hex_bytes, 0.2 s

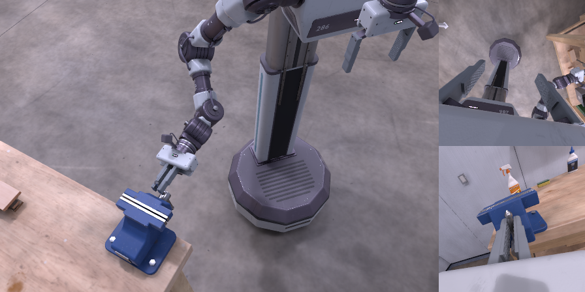R -208 824 395, -47 0 -88, -87 15 47, 9. L 313 522 562, 0 100 0, -96 0 -29, 104. Camera 1803, -3 84 55, 100 4 0

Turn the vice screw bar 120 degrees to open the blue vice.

7F97A77FE7F5803666FFF800800800800800800000
